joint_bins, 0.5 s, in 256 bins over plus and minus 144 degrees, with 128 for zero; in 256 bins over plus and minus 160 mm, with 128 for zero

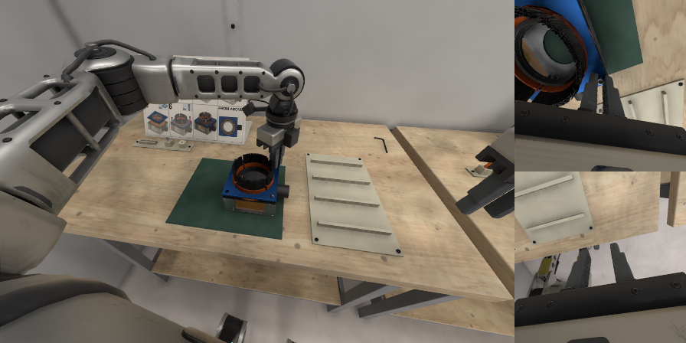R joints 100 65 -80 119 -77 105 48, 363 -263 179, 0 0 -100, 14 -99 0, 30. L joints 96 25 -96 89 -84 87 128, 471 81 88, 0 0 -100, 90 -43 0, 9. Torso joints 432. Base. Head 17 45. Camera 117 24 404, 67 21 -71, 30 -95 0

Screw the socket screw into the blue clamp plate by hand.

128 128 128 128 128 128 128 70 127 128 130 128 127 130 73 19 128 128 128 128 128 128
